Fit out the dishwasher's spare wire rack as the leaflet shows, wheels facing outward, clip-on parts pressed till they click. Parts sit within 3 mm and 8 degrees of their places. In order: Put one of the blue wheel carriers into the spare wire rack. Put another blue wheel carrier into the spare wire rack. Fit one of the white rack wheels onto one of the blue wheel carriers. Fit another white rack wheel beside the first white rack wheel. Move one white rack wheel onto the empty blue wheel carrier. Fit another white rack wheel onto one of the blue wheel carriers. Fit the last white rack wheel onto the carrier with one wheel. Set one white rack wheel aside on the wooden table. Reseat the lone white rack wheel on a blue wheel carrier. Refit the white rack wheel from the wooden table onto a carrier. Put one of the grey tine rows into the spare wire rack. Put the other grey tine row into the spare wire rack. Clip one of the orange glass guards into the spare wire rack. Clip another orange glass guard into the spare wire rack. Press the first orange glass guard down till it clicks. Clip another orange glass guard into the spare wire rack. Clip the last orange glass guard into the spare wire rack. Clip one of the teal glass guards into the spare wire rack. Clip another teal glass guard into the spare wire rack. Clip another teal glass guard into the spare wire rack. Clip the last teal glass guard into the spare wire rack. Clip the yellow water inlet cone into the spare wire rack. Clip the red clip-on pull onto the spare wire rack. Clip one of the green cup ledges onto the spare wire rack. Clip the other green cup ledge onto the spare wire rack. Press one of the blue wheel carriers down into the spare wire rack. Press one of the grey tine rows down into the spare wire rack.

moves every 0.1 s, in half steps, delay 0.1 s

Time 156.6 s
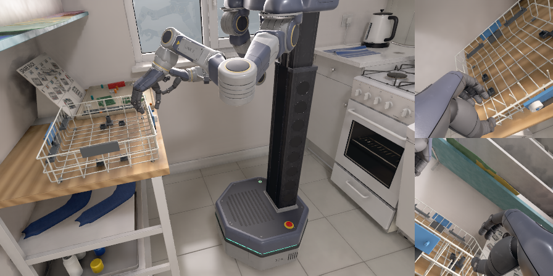C530 R444589518423557470448418478040t515519624i524575625m507575626r490540566l478539559e559601583 L445585455500600500595500530035t515478624i521428625m504428625r487427622l472426609e516550400

R483494530504498487500e461500535 L502494505
R480494541505498485500e457500539 L499494506
R477492549509496482500e452498539 L498494508
R474490550509496482500e449498533 L498494508
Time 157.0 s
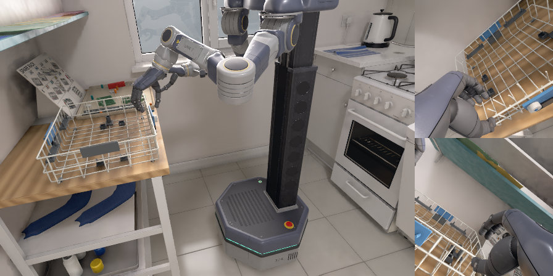C530 R441588525430565471440424474040t515519624i524575625m507575626r490540566l478539559e551601591 L445584456500600500595500530035t515478624i521428625m504428625r487427622l472426609e515549400

R471488551507496481500 L499494506
R469486550508496479500 L501494507
R473486547507496481500 L500492509
R477490542505498485500 L499494506
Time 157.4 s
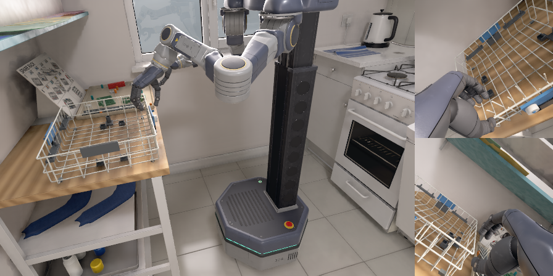C530 R435586535442577473431436467040t515519624i524575625m507575626r490540566l478539559e539600598 L445583457500600500595500530035t515478624i521428625m504428625r487427622l472426609e514548401

R483494530504500491500 L501496503
hold
R501498503
hold
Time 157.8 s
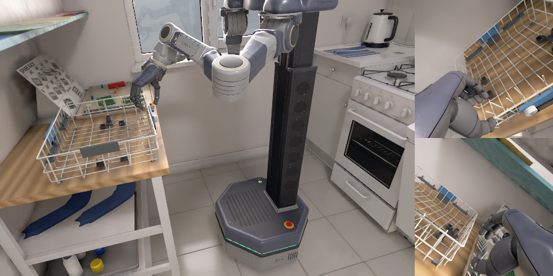C530 R431585541449582475426443464040t515519624i524575625m507575626r490540566l478539559e531598603 L444582458500600500595500530035t515478624i521428625m504428625r487427622l472426609e513548402

hold
L502500501
hold
R504500497
hold
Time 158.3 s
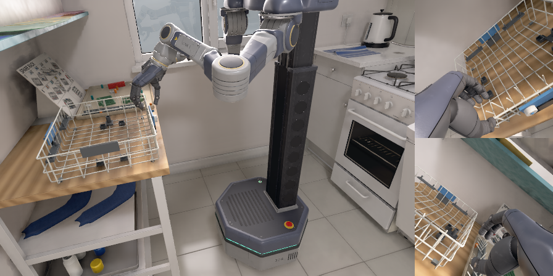C530 R431585541448582475426443464040t515519624i524575625m507575626r490540566l478539559e531598603 L444583458500600500595500530035t515478624i521428625m504428625r487427622l472426609e513548402

R503498499
hold
hold
B501499500
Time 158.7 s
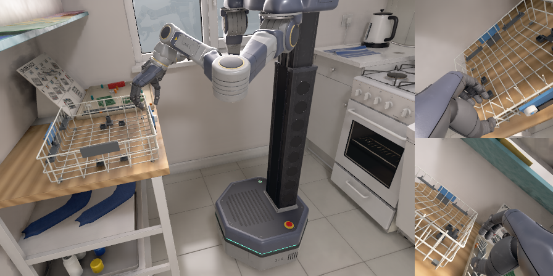C530 R431585541448582475426443464040t515519624i524575625m507575626r490540566l478539559e531598602 L444583458500600500595500530035t515478624i521428625m504428625r487427622l472426609e513548402

B505493500
B511482501
B518471501
B525461501
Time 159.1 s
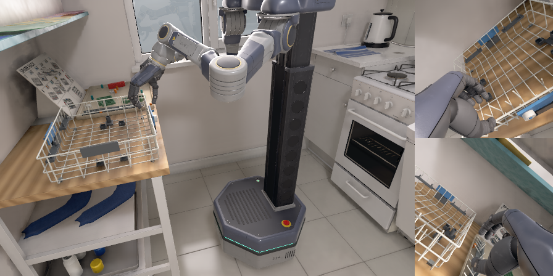C530 R428585544448582476427443464040t515519624i524575625m507575626r490540566l478539559e528598605 L441582461500600500595500531035t515478624i521428625m504428625r487427622l472426609e510548405

B530454501
B533450501
B534448501
B533448501
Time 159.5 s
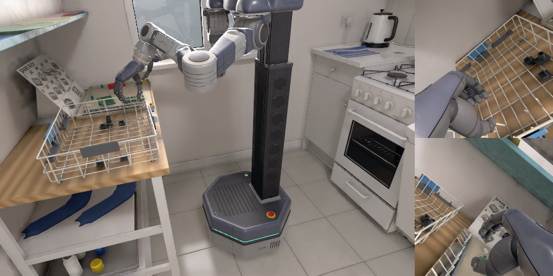C530 R409586562448582475426443464040t515519624i524575625m507575626r490540566l478539559e511598621 L422583479500600500595500531035t515478624i521428625m504428625r487427622l472426609e494548420

B531451501
B528456501
B524464501
B518473501
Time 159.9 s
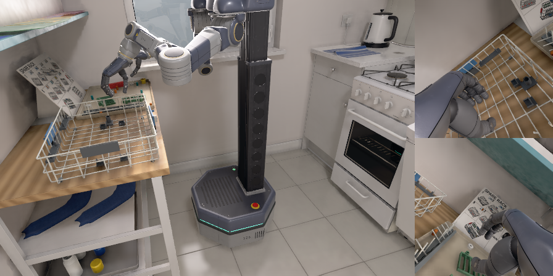C530 R391585578449582475426443464040t515519624i524575625m507575626r490540566l478539559e493598638 L405583496500600499595500531035t515478624i521428625m504428625r487427622l472426609e476548438

B510484500
hold
hold
hold
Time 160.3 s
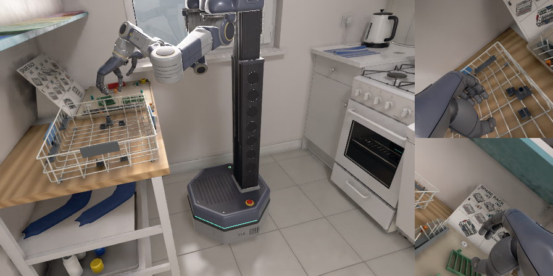C530 R386585583449582475426443464040t515519624i524575625m507575626r490540566l478539559e486598645 L400583500500600499595500531035t515478624i521428625m504428625r487427622l472426609e470548444

hold
hold
hold
hold
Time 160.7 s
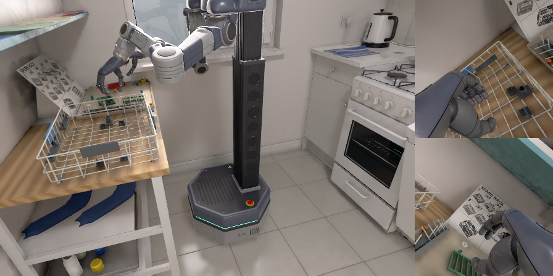C530 R386585582449582475426443464040t515519624i524575625m507575626r490540566l478539559e486598645 L400583499500600500595500531035t515478624i521428625m504428625r487427622l472426609e470548444

hold
hold
hold
R489506513503498495500
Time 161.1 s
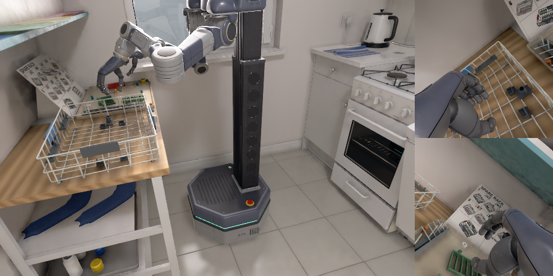C530 R387585582448582475427443464040t515519624i524575625m507575626r490540566l478539559e486598645 L400583499500600500595500531035t515478624i521428625m504428625r487427622l472426609e469548444

R475514528508496488500
R459520543510494483500
R448524553513494477500
R444524555514494476500
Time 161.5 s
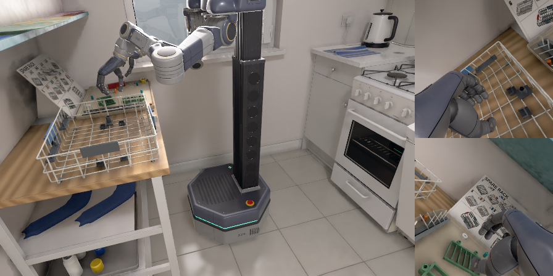C530 R380589589458588479422453458040t515519624i524575625m507575626r490540566l478539559e479592652 L400583499500600500595500531035t515478624i521428625m504428625r487427622l472426609e469548444

R444524555514492476500
R444524555516492477500
R444524553516492477500
R452520544511494481500e441414529
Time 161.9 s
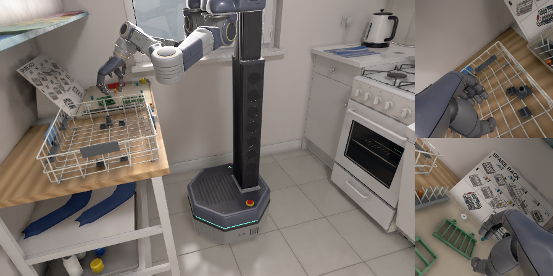C530 R368595602477596487418474449040t515519624i524575625m507575626r490540566l478539559e464577663 L400583500500600500595500531035t515478624i521428625m504428625r487427622l472426609e469548444

R474510527507498490500e466426528
R494502513504500497500
hold
R504498500
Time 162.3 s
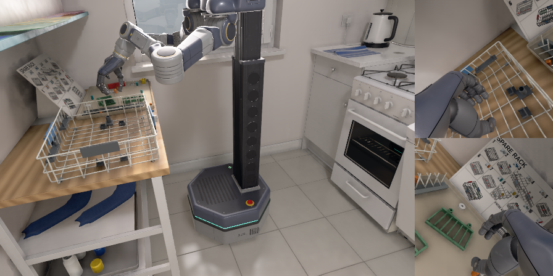C530 R363598607484598491418482446040t515519624i524575625m507575626r490540566l478539559e457564668 L400583500500600500595500531035t515478624i521428625m504428625r487427622l472426609e469548444

hold
hold
R510498494498502504500e506514496
R525496485497502507500e522538491
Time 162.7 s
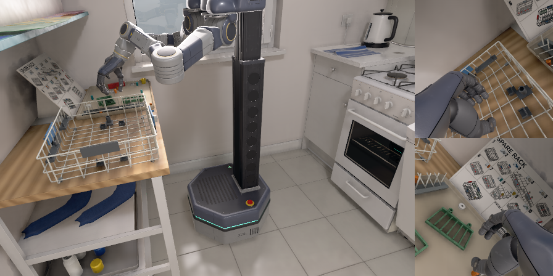C530 R363598607484598491418482446040t515519624i524575625m507575626r490540566l478539559e457564668 L400583500500600500595500531035t515478624i521428625m504428625r487427622l472426609e469548444

R542492473492504512500e539566479
R555486464490508515500e556580467
R564484460489508519500e565574467
R565484458490508520500e569564467
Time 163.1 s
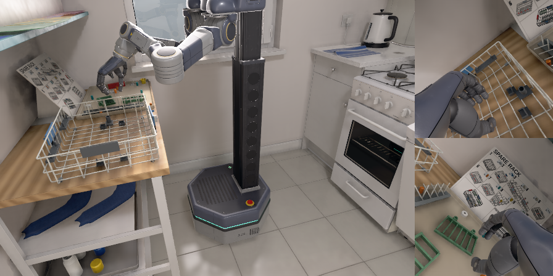C530 R372596601474596486418470451040t515519624i524575625m507575626r490540566l478539559e466577664 L400582500500600500595500531035t515478624i521428625m504428625r487427622l472426609e469548444

R566488456490508520500
R566488456489508519500
R565488458489508519500
R565490458489508519500
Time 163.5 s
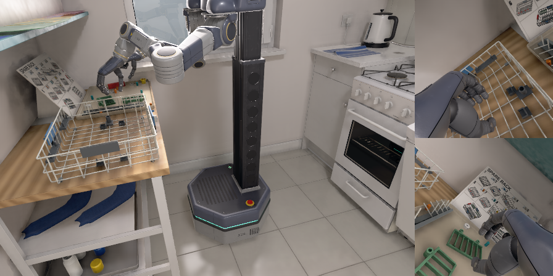C530 R385593591458589481421454460040t515519624i524575625m507575626r490540566l478539559e482591654 L400583500500600500595500531035t515478624i521428625m504428625r487427622l472426609e469548444

R555490464490506515500
R542488473492504512500
R526494484495502506500
hold
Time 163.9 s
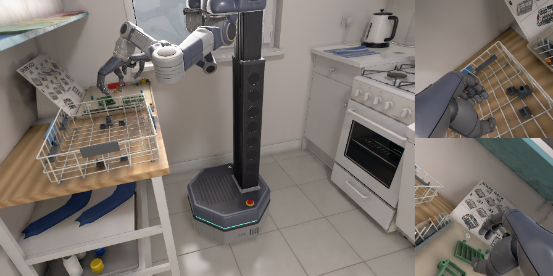C530 R395590584448582477425443467040t515519624i524575625m507575626r490540566l478539559e499598643 L400583499500600500595500531035t515478624i521428625m504428625r487427622l472426609e469548444

R503500499500500500500
hold
hold
R504500502
Re502508487
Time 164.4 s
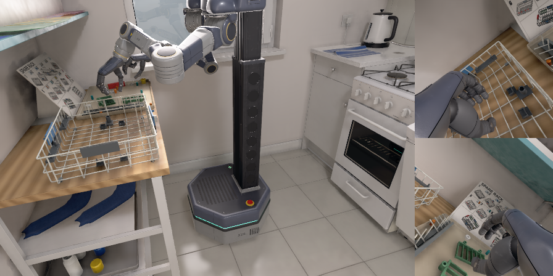C530 R396590584447582477425443467040t515519624i524575625m507575626r490540566l478539559e501598642 L400583499500600500595500531035t515478624i521428625m504428625r487427622l472426609e469548444

Re508520460
Re513524442
Re512522439
Re508520442
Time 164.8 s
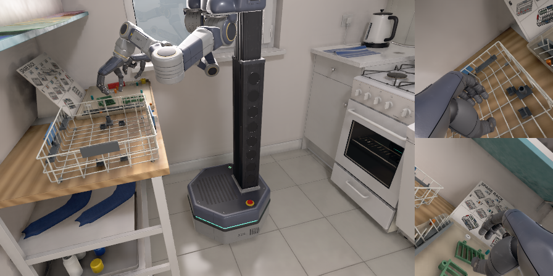C530 R396590584447582477425443467040t515519624i524575625m507575626r490540566l478539559e503601635 L400582499500600500595500531035t515478624i521428625m504428625r487427622l472426609e469548444

Re505518444
Re502514450
Re502510454
Re500508458
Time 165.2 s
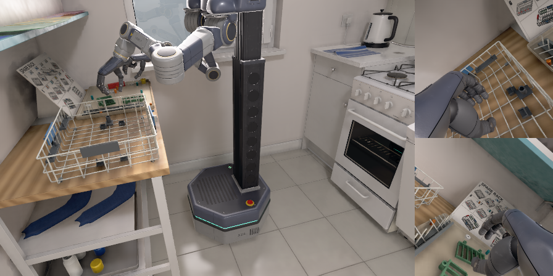C530 R396590584447582477425442467040t515519624i524575625m507575626r490540566l478539559e504604624 L400583499500600500595500531035t515478624i521428625m504428625r487427622l472426609e469548444

Re499506464
Re498506468
Re499504471
Re498504472
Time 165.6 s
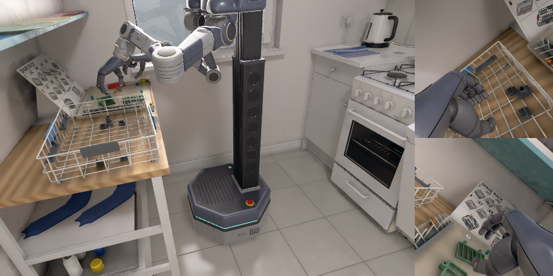C530 R396590584447582477425443467040t515519624i524575625m507575626r490540566l478539559e505606616 L400583499500600500595500531035t515478624i521428625m504428625r487427622l472426609e469548444

Re497502474
Re496502476
Re497502479
Re497502479
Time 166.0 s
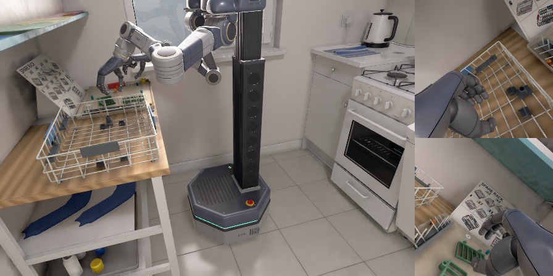C530 R396590584447582477425443467040t515519624i524575625m507575626r490540566l478539559e505606611 L400583499500600500595500531035t515478624i521428625m504428625r487427622l472426609e469548444

hold
hold
hold
hold
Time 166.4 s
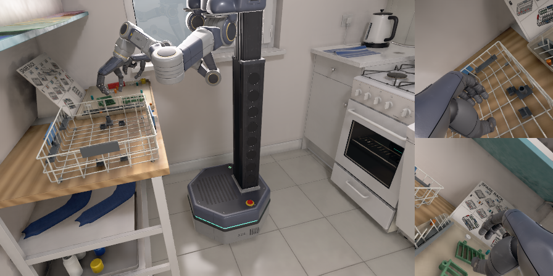C530 R396590584447582477425443467040t515519624i524575625m507575626r490540566l478539559e505607608 L400583499500600500595500531035t515478624i521428625m504428625r487427622l472426609e469548444

R485502508503498495500
R467506517505496489500
R449508528508496484500
R435508533510494478500
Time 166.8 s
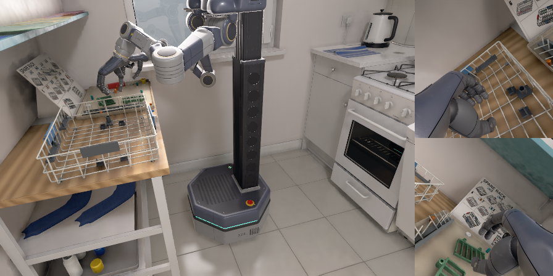C530 R391591586452585478423448464040t515519624i524575625m507575626r490540566l478539559e498608607 L400583499500600500595500531035t515478624i521428625m504428625r487427622l472426609e469548444

R427506536511494477500e366494493
R425508537511494477500
R426510538513494477500
R431510538512494479500
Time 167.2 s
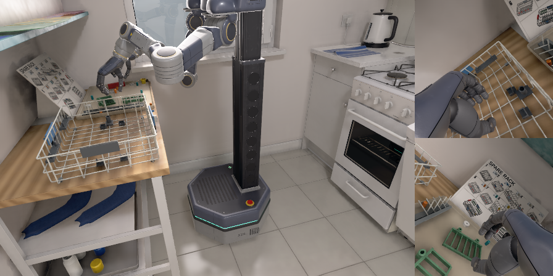C530 R375594594469594484417465457040t515519624i524575625m507575626r490540566l478539559e470607605 L400583499500600500595500531035t515478624i521428625m504428625r487427622l472426609e469548444

R440516547511492481500
R448522553511492481500
R453524555510492483500
R453524555512490484500
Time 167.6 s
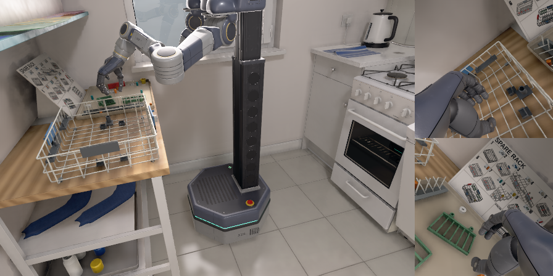C530 R362598605485598491416483449040t515519624i524575625m507575626r490540566l478539559e451599608 L400583499500600500595500531035t515478624i521428625m504428625r487427622l472426609e469548444

R454526558512490484500
R455528556511492486500
R463540549508494488500
R472550540505496494500
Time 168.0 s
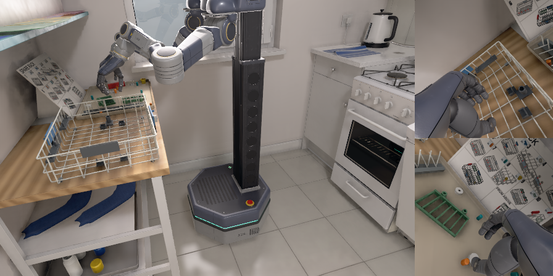C530 R353605617498600498418497442040t515519624i524575625m507575626r490540566l478539559e438591614 L400583499500600500595500531035t515478624i521428625m504428625r487427622l472426609e470548444

R483548527
R490538515
R497520505
hold
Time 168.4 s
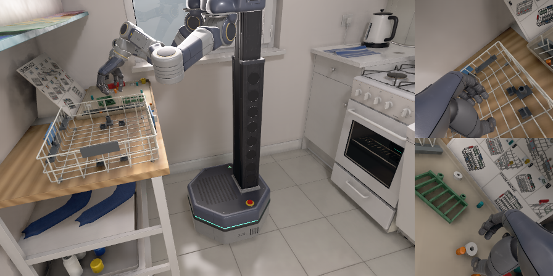C530 R349615622500600500419500441040t515519624i524575625m507575626r490540566l478539559e436588617 L400583500500600500595500531035t515478624i521428625m504428625r487427622l472426609e470548444

hold
hold
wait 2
R502504501t500501500i500499500
R502510501i500500501m500499499
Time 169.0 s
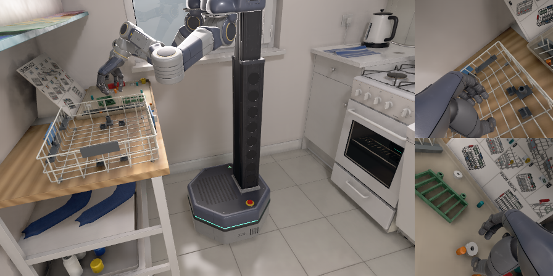C530 R349615622500600500419500441040t515519624i524575625m507575626r490540566l478539559e437588617 L400583500500600500595500531035t515478624i521428625m504428625r487427622l472426609e469548444

R503518499i500499500
R503524499m500499500
R503526499
R502524501
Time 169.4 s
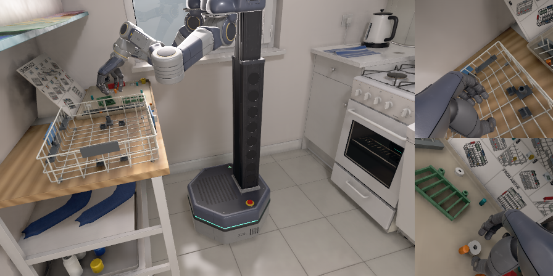C530 R349619622500600500419500441039t515520624i524574625m507574625r490540566l478539559e438589617 L400583499500600500595500531035t515478624i521428625m504428625r487427622l472426609e469548444

R500518500
R503512499
R503506499
hold
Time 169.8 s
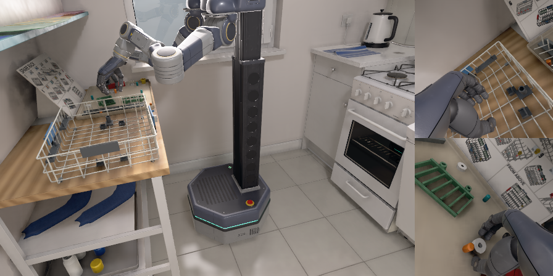C530 R349623622500600500419500441038t515520624i524574625m507573625r490540566l478539559e438590617 L400583500500600500595500531035t515478624i521428625m504428625r487427622l472426609e469548444

hold
Rt500504500i500496500m500496500
Rt500511500i500489500m500489500
Rt500511500i500489500
Rt500504499i500499499m500498499
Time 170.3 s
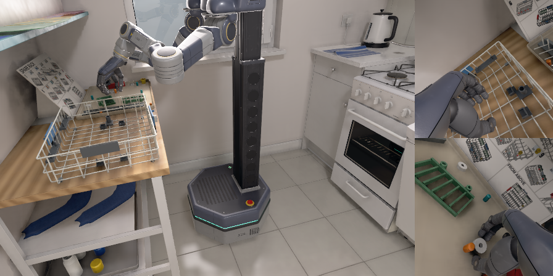C530 R349623622500600500419500441031t515523624i524569625m507569625r490540566l478539559e439590616 L400583499500600500595500531035t515478624i521428625m504428625r487427622l472426609e469548444

Rt501510497i499497498m500497498r500500498l501500498
Rt502516495i499493498m499494497r500500497
Rm499492497l501500497
Rr500500497
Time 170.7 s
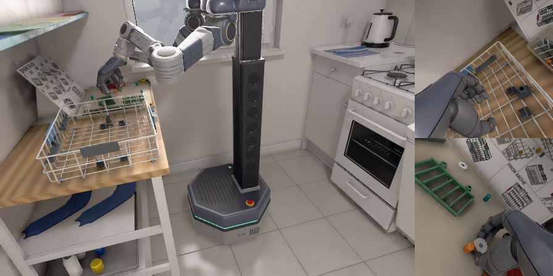C530 R349624622500600500419500441021t515529623i523566625m506565624r490540564l479539558e439590616 L400583499500600500595500531035t515478624i521428625m504428625r487427622l472426609e469548444

Ri499492498m500493498r500500497l500500498
Rt501514497l500500498
Rr500501497l500500498
R502498501
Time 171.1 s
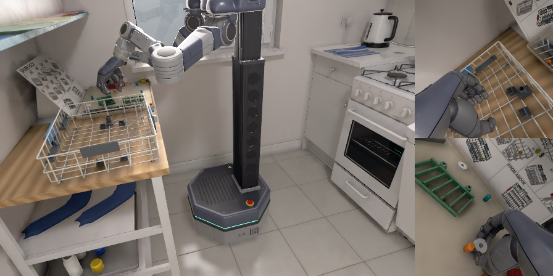C530 R349624622500600500419500441020t515529623i524565625m506564625r490540561l479539555e439590616 L400583499500600500595500531035t515478624i521428625m504428625r487427622l472426609e469548444

R503492499r500501497l500501498
R503478499
R504444495499500502500
R510414489498502504500r500501498l500501498
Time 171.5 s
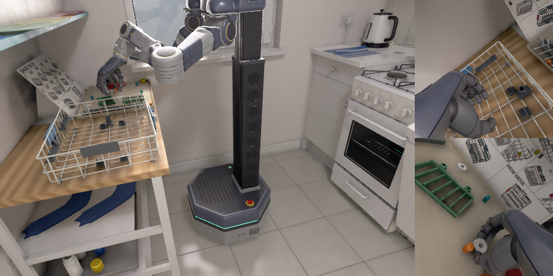C530 R349622622500600500419500442020t515529624i524565625m506564625r490541558l479540553e438590617 L400583500500600500595500531035t515478624i521428625m504428625r487427622l472426609e469548444

R525418472492506512500
R540438455487510518500
R550450446485510522500
R553452446485510522500
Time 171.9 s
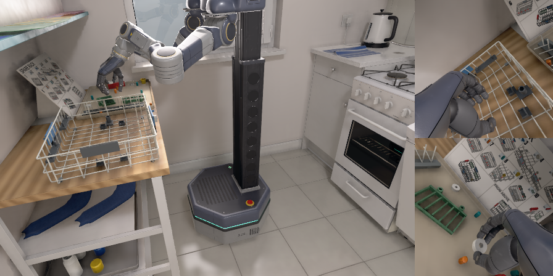C530 R353606616491599495417490445020t515529624i524565625m506564625r490542556l478541551e441593614 L400583500500600500595500531035t515478624i521428625m504428625r487427622l472426609e469548444

R552460443485510522500
R553468441488508521500
R555476440490508520500
R559480437490508520500t500514496r500501500l500501500
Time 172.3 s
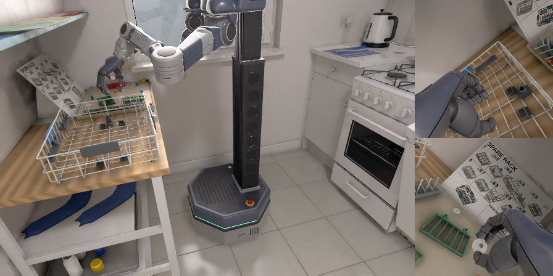C530 R364597603474596486417471453020t515529624i524565625m506564625r490542556l478541551e455602607 L400583499500600500595500531035t515478624i521428625m504428625r487427622l472426609e469548444

R559482437490508520500
R558480439490508520500
R556480438490508522500
R555482437490506522500
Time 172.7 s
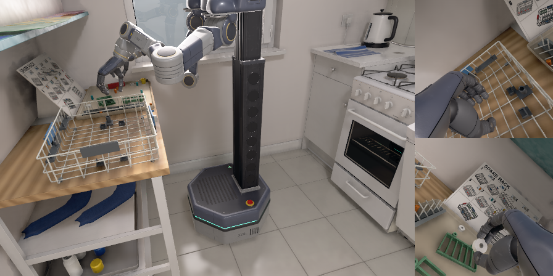C530 R376592590459589483419455461020t514529624i524565625m506564625r490543556l478542551e475608604 L400583499500600500595500531035t515478624i521428625m504428625r487427622l472426609e469548444

R555482437490506520500
R553482437490508520500
R554482435490508520500
R555482437490508520500
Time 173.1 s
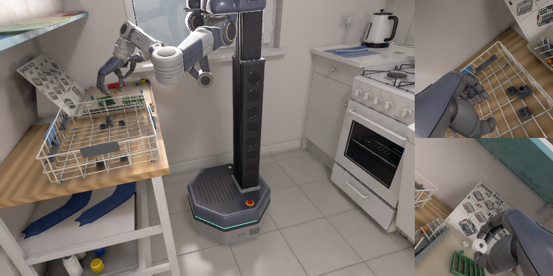C530 R387588576444580479426440470020t514529624i524565625m506564625r490543556l478542551e495608608 L400583499500600500595500531035t515478624i521428625m504428625r487427622l472426609e469548444

R544484450491506518500
R533488465494504513500
R518494482
R504498495499500502500
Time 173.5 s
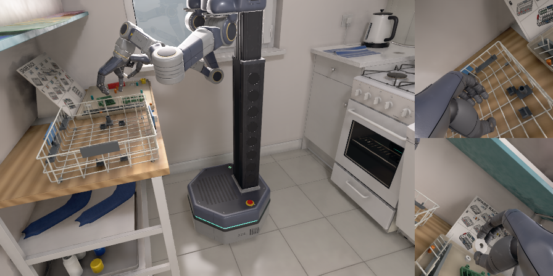C530 R396584564434571478433430477020t514529624i524565625m506564625r490543556l478542551e507606613 L400583499500600500595500531035t515478624i521428625m504428625r487427622l472426609e469548444

hold
R501500503
hold
hold
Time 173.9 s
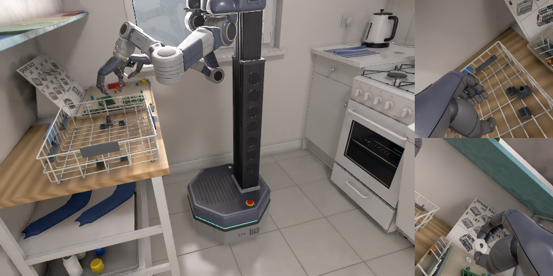C530 R396584564433571477433429477020t514529624i524565625m506564625r490543556l478542551e507606614 L400583499500600500595500531035t515478624i521428625m504428625r487427622l472426609e469548444

B497503500
B490510500
B480520500
B470530500
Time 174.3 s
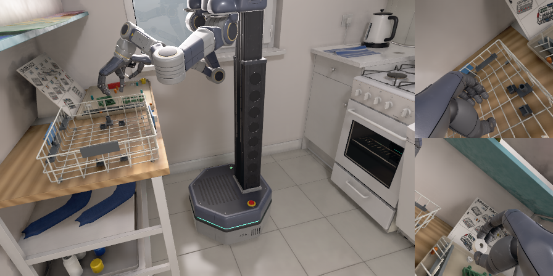C530 R398585562433571477433430477020t514529624i524565625m506564625r490543556l478542551e509606612 L403583498501600499595500531035t515478624i521428625m504428625r487427622l472426609e472548443

B463537500
B459541499
B459541499
B463538500
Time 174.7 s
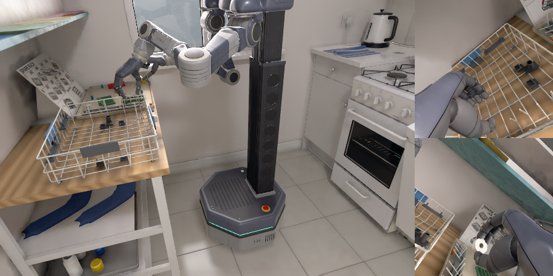C530 R420584550433571478433429477020t514529624i524565625m506564625r490543556l478542551e528605601 L424582485500600500595500531035t515478624i521428625m504428625r487427622l472426609e490548431

B469531500
B477523500
B488512500
hold
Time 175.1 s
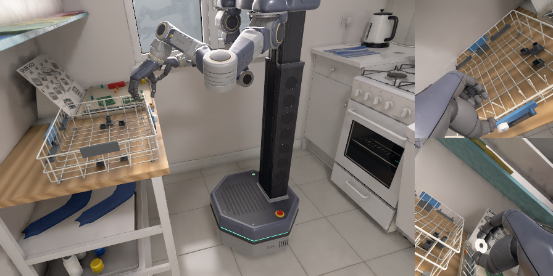C530 R435584540433571478433429477020t514529624i524565625m506564625r490543556l478542551e544606591 L439582476500600500595500531035t515478624i521428625m504428625r487427622l472426609e506548421

hold
hold
hold
hold
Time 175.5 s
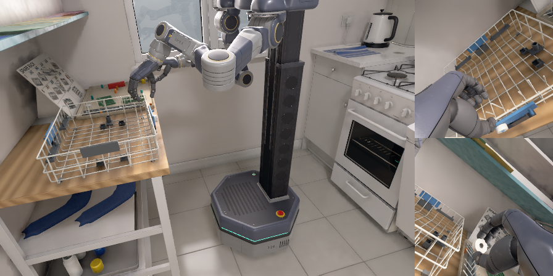C530 R433584541433571478433430477020t514529624i524565625m506564625r490543556l478542551e545606590 L437583477500600499595500531035t515478624i521428625m504428625r487427622l472426609e507548421

hold
Rt502514496i498492498m500494498
hold
hold
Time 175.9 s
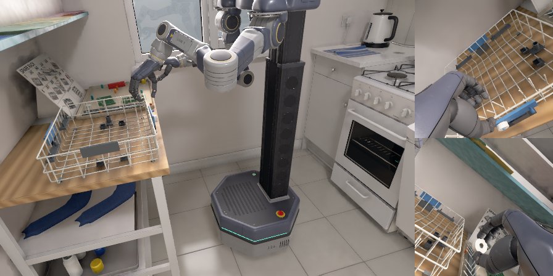C530 R434584540433571478433429477020t515529624i523565625m506564625r490543556l478542551e545606590 L439583476500600500595500531035t515478624i521428625m504428625r487427622l472426609e507548421

hold
hold
Re493500510
Re490500517
